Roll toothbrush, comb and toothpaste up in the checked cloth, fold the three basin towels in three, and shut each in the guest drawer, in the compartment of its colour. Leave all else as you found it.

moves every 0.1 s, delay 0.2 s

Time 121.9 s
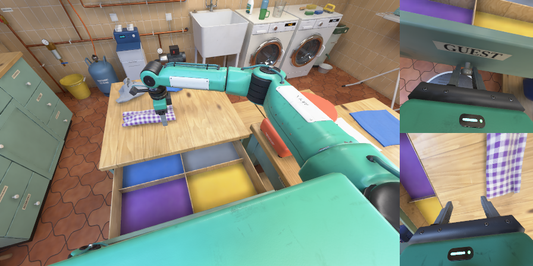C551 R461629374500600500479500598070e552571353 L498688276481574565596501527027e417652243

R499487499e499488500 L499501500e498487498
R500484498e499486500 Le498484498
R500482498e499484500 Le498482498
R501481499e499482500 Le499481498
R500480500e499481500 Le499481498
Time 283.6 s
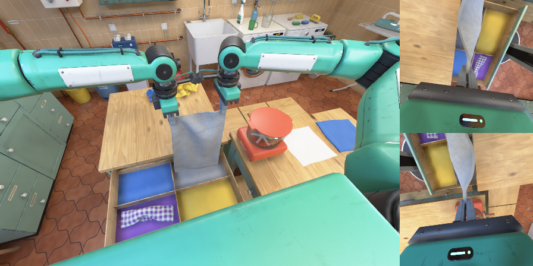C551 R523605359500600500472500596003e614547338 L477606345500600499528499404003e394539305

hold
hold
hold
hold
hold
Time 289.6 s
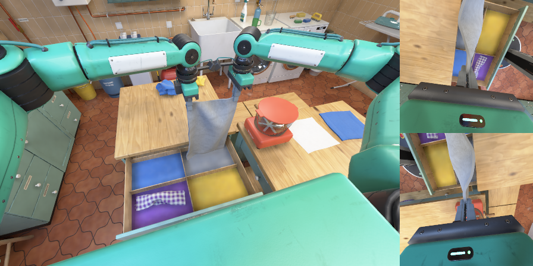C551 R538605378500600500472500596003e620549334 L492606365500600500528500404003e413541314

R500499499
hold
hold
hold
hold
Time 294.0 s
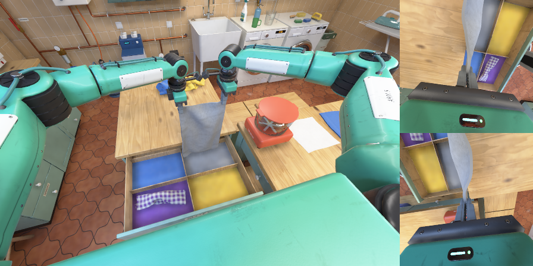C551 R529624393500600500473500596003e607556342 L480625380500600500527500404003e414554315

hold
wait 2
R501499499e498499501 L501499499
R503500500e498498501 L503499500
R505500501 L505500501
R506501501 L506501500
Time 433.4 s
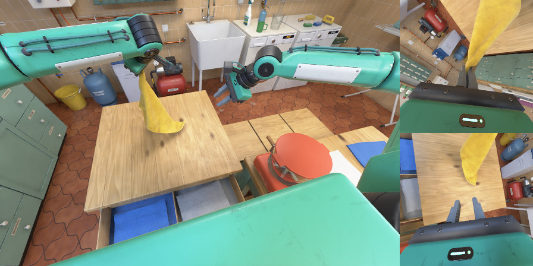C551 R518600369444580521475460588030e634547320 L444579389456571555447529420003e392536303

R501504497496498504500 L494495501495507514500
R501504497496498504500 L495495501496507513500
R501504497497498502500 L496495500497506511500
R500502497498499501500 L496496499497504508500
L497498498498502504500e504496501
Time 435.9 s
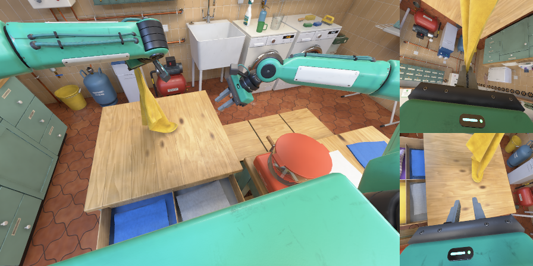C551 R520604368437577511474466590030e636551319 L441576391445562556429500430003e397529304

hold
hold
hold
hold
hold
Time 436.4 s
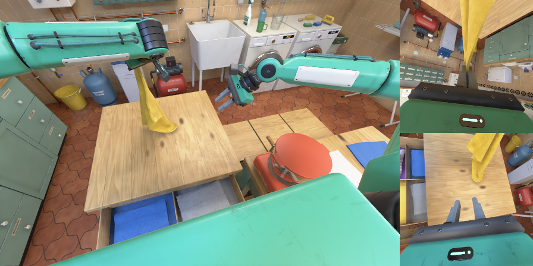C551 R520604368437577511474466590030e636551319 L441576391445562556429500430003e397529304

hold
hold
hold
hold
hold
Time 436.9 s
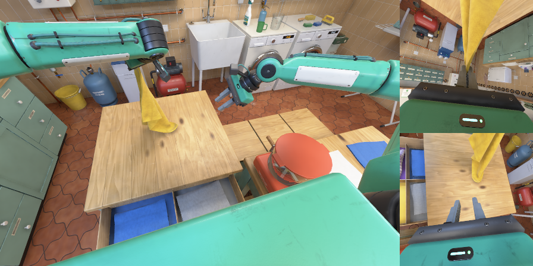C551 R520604368437577511474466590030e636551319 L441576391445562556429500430003e397529304

hold
hold
hold
hold
hold
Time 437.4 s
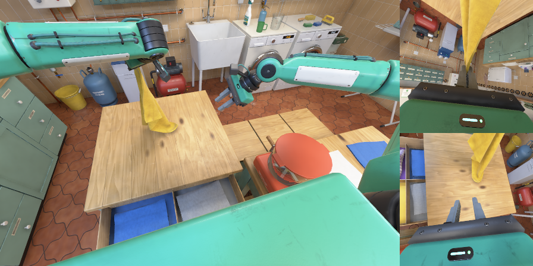C551 R520604368437577511474466590030e636551319 L441576391445562556429500430003e397529304

hold
hold
hold
hold
hold
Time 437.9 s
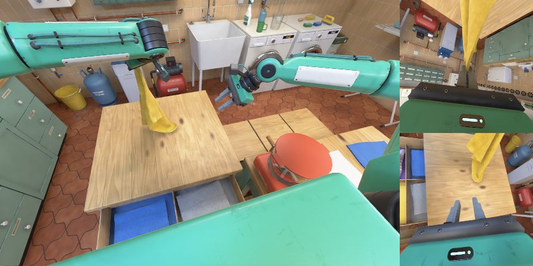C551 R520604368437577511474466590030e636551319 L441576391445562556429500430003e397529304

hold
hold
hold
hold
hold
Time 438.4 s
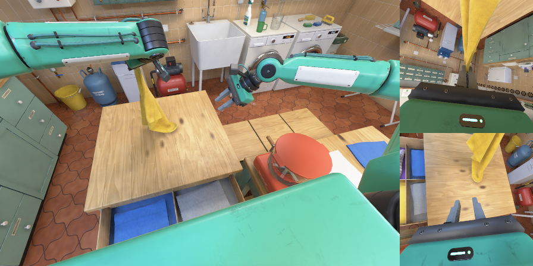C551 R520604368437577511474466590030e636551319 L441576391445562556429500430003e397529304

hold
hold
hold
hold
hold
hold
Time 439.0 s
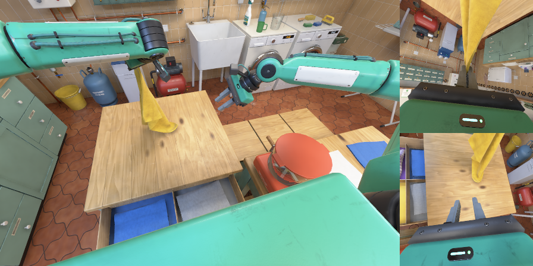C551 R520604368437577511474466590030e636551319 L441576391445562556429500430003e397529304

R499496498e498495502 L499496498
R499490498e498488502 L499489498e501491501
R499481498e498481502 L499481498e501483501
R499475498e498477502 L499475498e501478501
R499471498e498476502 L499471498e501476500
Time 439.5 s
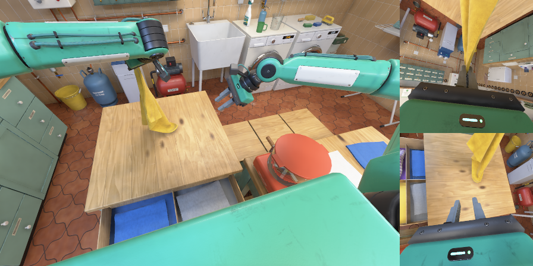C551 R519604368437577511474466590030e636550318 L441576391445562556429499430003e397529304

R499473499e499477502 L499472498e502477500
R499477499e499479502 L499477499e501481501
R499479499e499480502 L499479499e501481502
R499480498e499479502 L499480499e501481502
R500484498e498481502 L500485498e501483502
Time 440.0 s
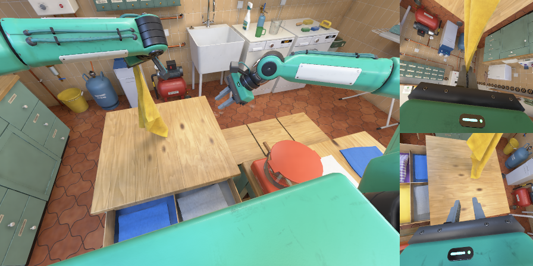C551 R519602368437577511474466590030e636550319 L440574391445562556429500430003e397528304

Re498490502 L500493497
hold
L499499499
hold
hold
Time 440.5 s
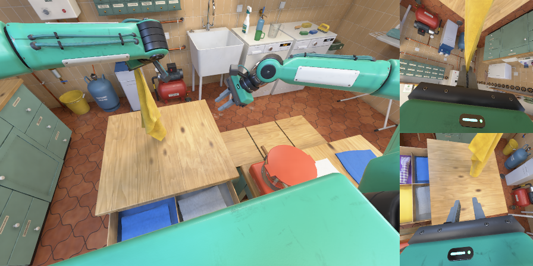C551 R520604368437577511474466590030e636550319 L441576391445562556429499430003e397529304

hold
hold
hold
B499500500
B493500500
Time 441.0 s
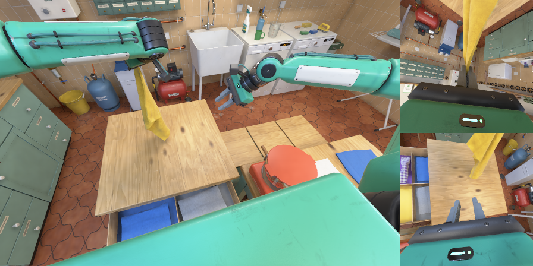C551 R520604368437577511474466590030e636550319 L441576391445562556429500430003e397529304

B484501500
B473502500
B463503500
B454504500
B446505500
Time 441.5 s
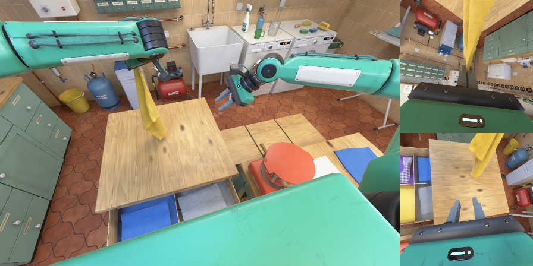C551 R520604367437577511474467591030e637550316 L441576390445562556429499430003e397529301

B440505499
B436505499
B433505500
B432506500
B433506500
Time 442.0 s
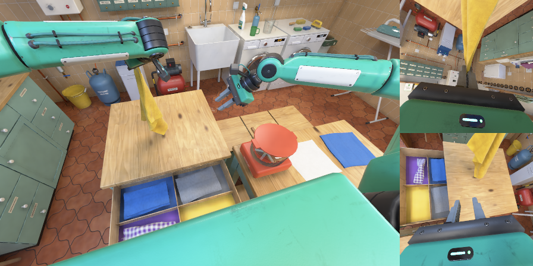C551 R520604368437577511474466590030e636550318 L441576390445562556429500430003e397529303

B435505500
B439505500
B445505499
B452504499
B460503500
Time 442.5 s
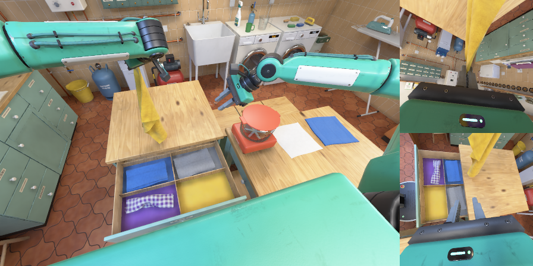C551 R519604368437577511474466590030e636550319 L440576391445562556429500430003e397529305

B469502500
B479502500
B489501500
R498500500500499500500
hold
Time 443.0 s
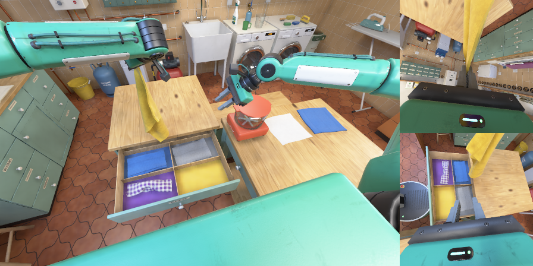C551 R519604369437577511474466590030e635550320 L440576392445562556429500430003e397529305

hold
hold
hold
hold
R499499499
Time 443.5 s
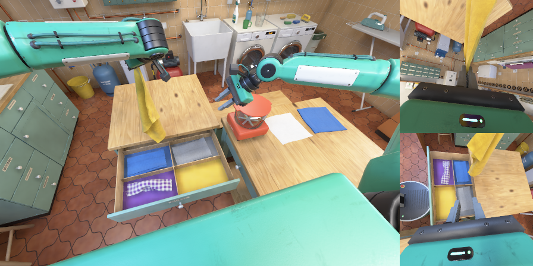C551 R519604368437577510473466590030e636550318 L441576391445562556429499430003e397529303

hold
hold
hold
hold
hold
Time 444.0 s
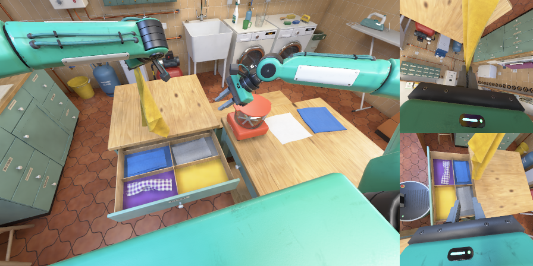C551 R519604368437577510473466590030e636550318 L441576391445562556429499430003e397529304

hold
hold
hold
hold
hold
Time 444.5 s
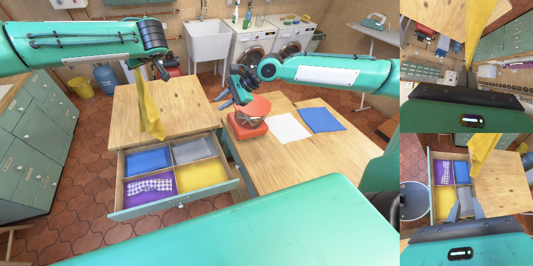C551 R519604368437577510473466590030e636550319 L441576391445562556429500430003e397529304

hold
hold
hold
hold
hold
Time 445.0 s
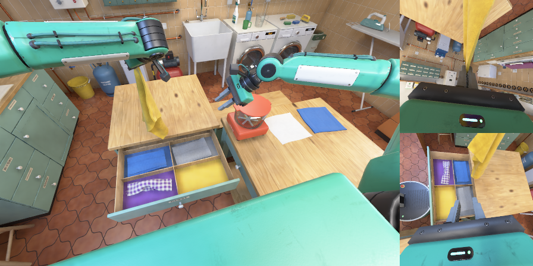C551 R519604368437577510473466590030e636550319 L441576391445562556429500430003e397529304

hold
hold
hold
hold
hold
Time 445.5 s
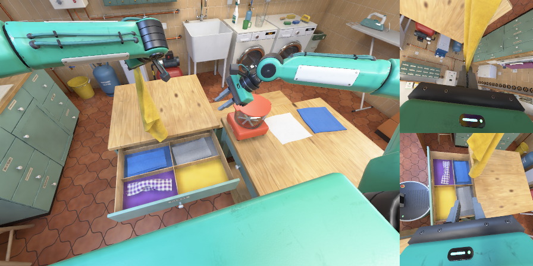C551 R519604368437577510473466590030e636550319 L441576391445562556429500430003e397529304

hold
hold
hold
hold
hold
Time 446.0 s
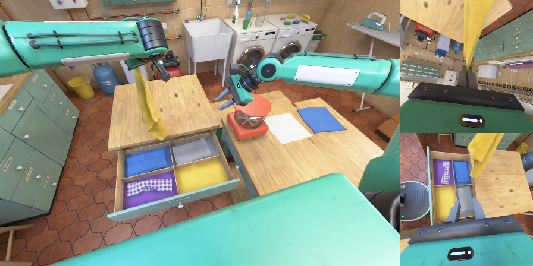C551 R519604368437577510473466590030e636550319 L441576391445562556429500430003e397529304

hold
hold
hold
hold
hold
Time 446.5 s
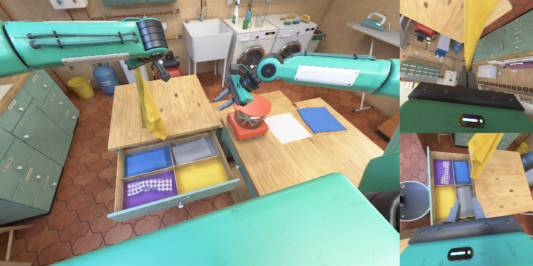C551 R519604368437577510473466590030e636550319 L441576391445562556429500430003e397529304

hold
hold
hold
hold
hold
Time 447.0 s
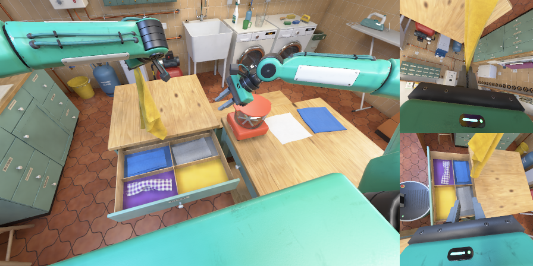C551 R519604368437577510473466590030e636550319 L441576391445562556429500430003e397529304

hold
hold
hold
hold
hold
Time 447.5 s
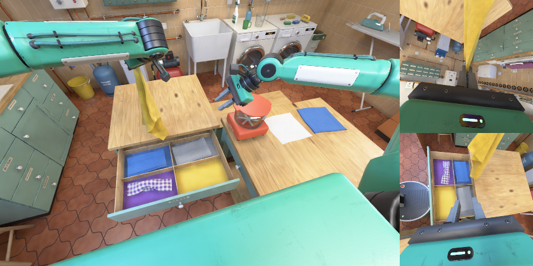C551 R519604368437577510473466590030e636550319 L441576391445562556429500430003e397529304

hold
hold
hold
hold
hold
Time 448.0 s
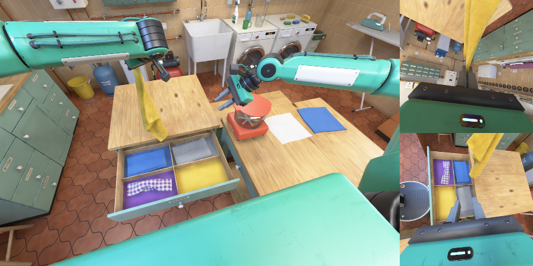C551 R519604368437577510473466590030e636550319 L441576391445562556429500430003e397529304

hold
hold
hold
hold
hold
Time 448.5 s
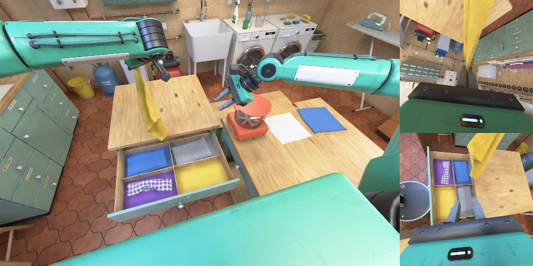C551 R519604368437577510473466590030e636550319 L441576391445562556429500430003e397529304

hold
hold
hold
hold
hold
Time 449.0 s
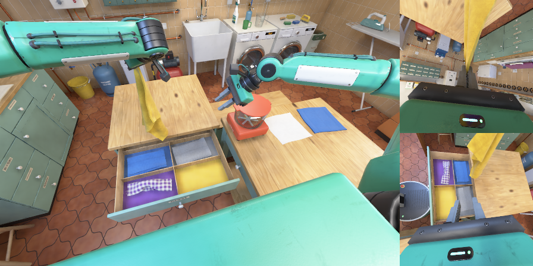C551 R519604368437577510473466590030e636550319 L441576391445562556429500430003e397529304

hold
hold
hold
hold
hold
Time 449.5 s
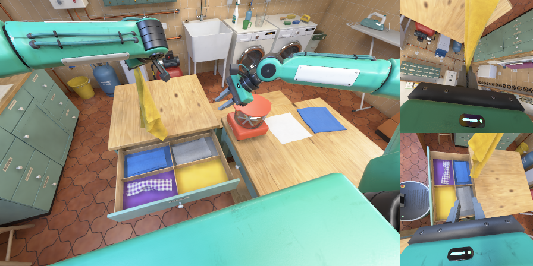C551 R519604368437577510473466590030e636550319 L441576391445562556429500430003e397529304

hold
hold
hold
hold
hold
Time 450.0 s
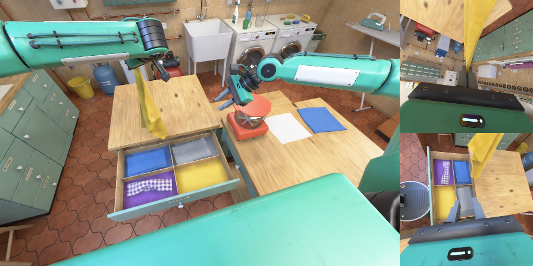C551 R519604368437577510473466590030e636550319 L441576391445562556429500430003e397529304

hold
hold
hold
hold
hold
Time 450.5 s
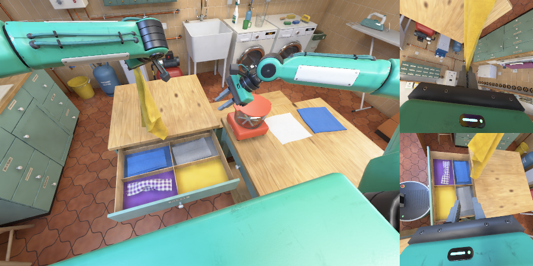C551 R519604368437577510473466590030e636550319 L441576391445562556429500430003e397529304

hold
hold
R496500498500503501510
R492501498500506503500 L500499499500499500500
R488503497500510505500 L501499500500498500500
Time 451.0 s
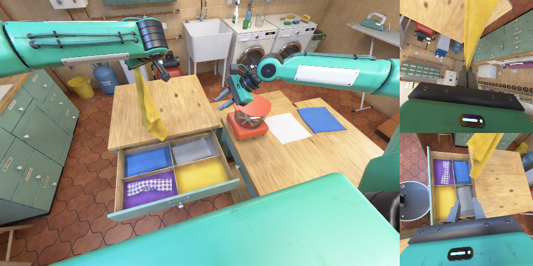C551 R519604368437577510473466590030e636550319 L441576391445562556429500430003e397529304

R486504498500512506500 L502499501500498500500
R485504498501513506500 L502499501500498500500
R484504497501514507500 L501499501500497500500
R483504496500514507500 L501499501500497500500
R483504497500514507500 L501498501500497500500
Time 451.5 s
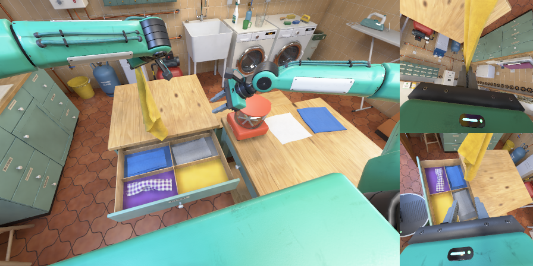C551 R514606368434571522493465593040e635551320 L442576392443562554431499428003e399529305

R484504498500514507500 L501498501
R485504497500514507500 L501499501500498500500
R485504497500514507500 L502499501500497500500
R484504497500514507500 L502499501500497500500
R485504498500514507500e485520513 L502499501500497501500
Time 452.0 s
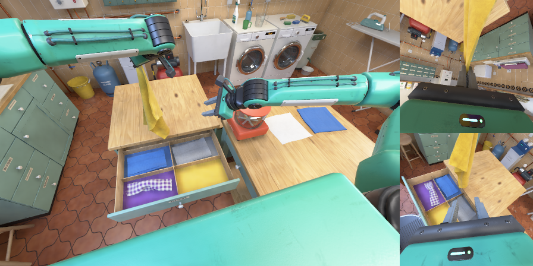C551 R505609367433563540522466591040e631557324 L443576393441562551435500424003e403530307

R485504497500514507500e485520513 L501499501501497501500
R485504497501514507500e482524513 L502499501501498500500
R484504497501514507500e478525514 L502499501500498500500
R482504496500514507500e473526515 L502499501500497500500
R479504496500514507500e468526517 L502499501500496500500
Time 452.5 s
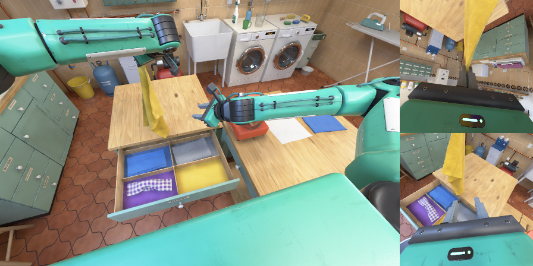C551 R498611366438554557549470582040e623568331 L444576395438561548438500421003e407530308

R477505495500514507500e464526517 L501499502500497500500
R475506495500514507500e460527516 L502499502500497500500
R475506494501514507500e458528514 L502499501500497500500
R476506494501514507500e457528511 L502499501500497500500
R477506494500514507500e457527508 L502498502501497500500
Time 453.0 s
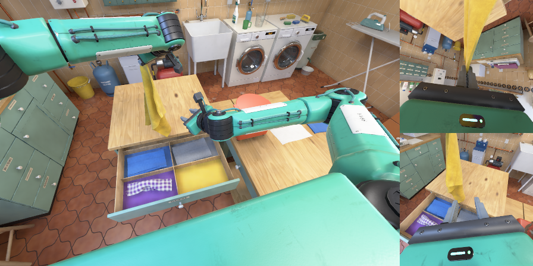C551 R487615365448547571572479566040e606582339 L445576397435562545443499418003e411531310

R476506494500514507500e455526506 L502498502501496500500
R476506494500514507500e454525503 L502499501500496500500
R476506494500514507500e455523500 L502499501500497500500
R476506493500514506500e455522498 L502499501500497500500
R477506493501513506500e457521496 L502499501500497500500
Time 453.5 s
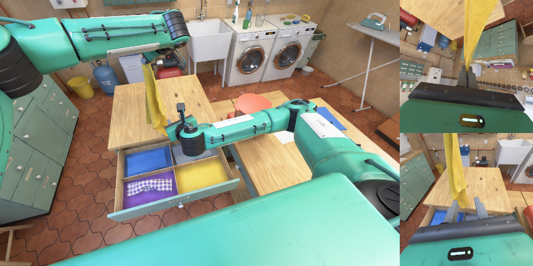C551 R474618362463541583589490545040e583596343 L447576399432562540448500414003e416532312

R482504494501511505500e466516495 L502499501500498500500
R488503496500508504500e476511495 L502498500500498500500
R494501497500504502500e488505498 L501499499
hold
hold
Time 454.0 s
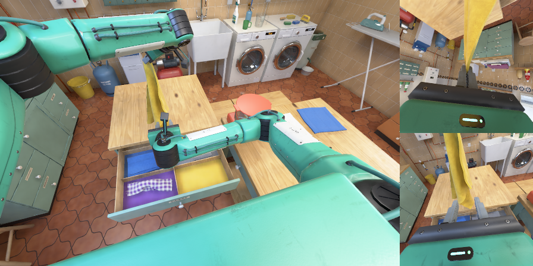C551 R464622360478538590597499524040e563606341 L449576400431562537452499412003e421533313

hold
R499499499
hold
hold
hold
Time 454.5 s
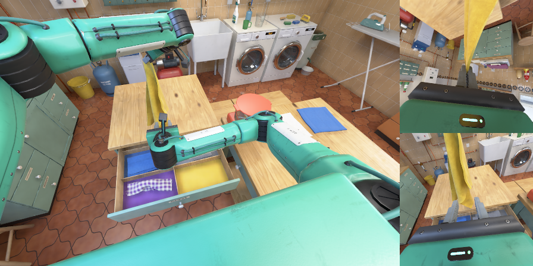C551 R463622360479538590597500523040e562606341 L449576400431562537452499412003e421533313

hold
hold
hold
hold
hold
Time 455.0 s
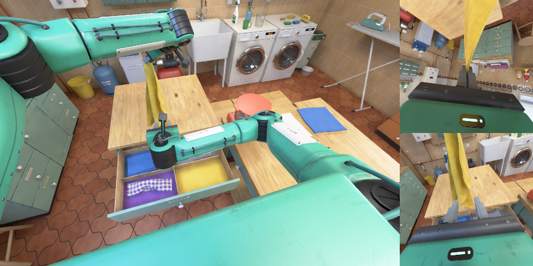C551 R463622360478538590597500523040e562606341 L449576400431562537452499412003e421533313

hold
hold
hold
hold
hold
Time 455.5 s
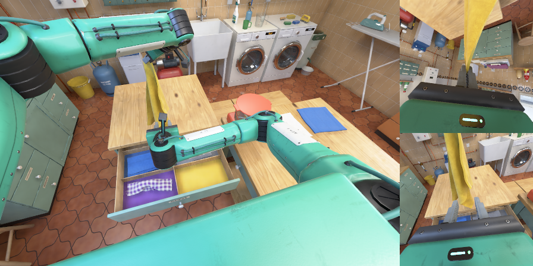C551 R463622360478538590597500523040e562606341 L449576400431562537452499412003e421533313

hold
hold
hold
hold
hold
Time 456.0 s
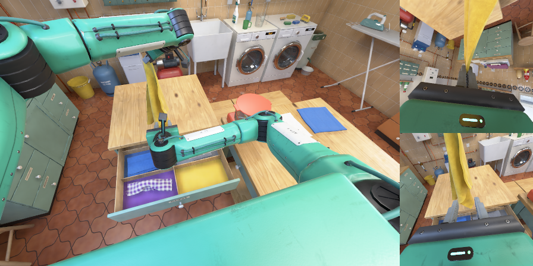C551 R463622360478538590597500523040e562606341 L449576400431562537452499412003e421533313

hold
hold
hold
hold
hold
hold
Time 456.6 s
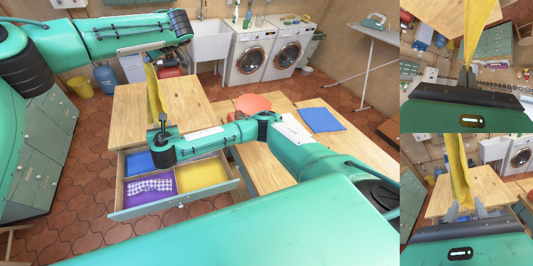C551 R463622360478538590597500523040e562606341 L449576400431562537452499412003e421533313

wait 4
R500500504501499496500
R500500511502498492500
R501500516503497488500
R501500518503496486500
R500500520503496485500e500481509
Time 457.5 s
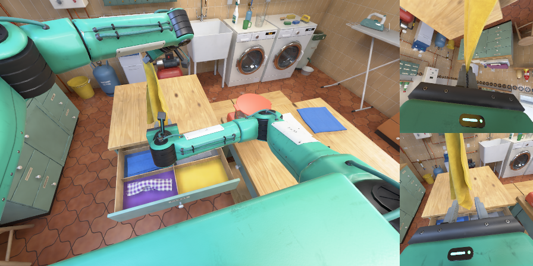C551 R463622362479538590597494525040e562605342 L449576400431562537452499412003e421533313

R500500520503496485500
R499501518502497489500
R498503516501499494500
R497504515501499497500
R497505514
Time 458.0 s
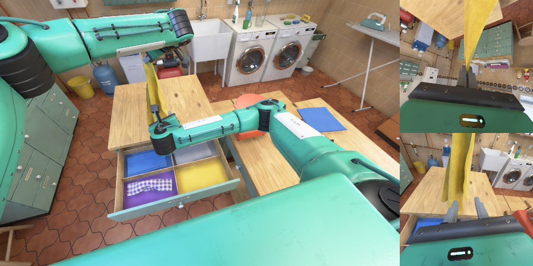C551 R463623373483538591590469530040e562597346 L449576400431562537452499412003e421533313

R498505514500500500500e499497501
R497505514
R497505512
R498504509
R499501504
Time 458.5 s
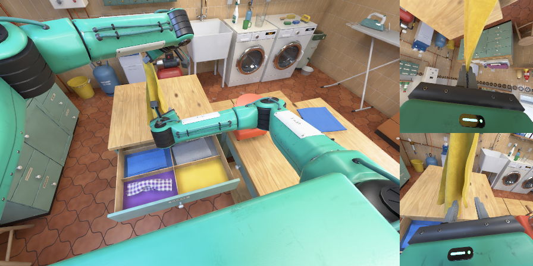C551 R462626382483537591589466530040e562595346 L449576400431562537452499412003e421533313

hold
hold
hold
hold
R500499499
hold
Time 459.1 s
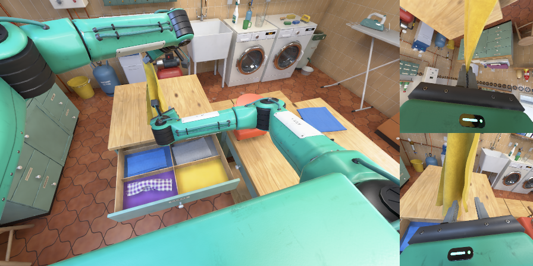C551 R461627385483538591589466530040e562596346 L449576400431562537452499412003e421533313

hold
hold
hold
hold
R500499499500500500460
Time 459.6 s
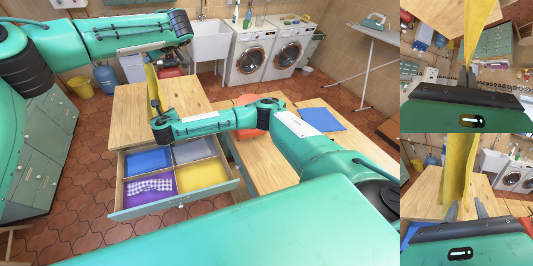C551 R461627385483538591589466530040e562596346 L449576400431562537452499412003e421533313

hold
hold
hold
hold
hold
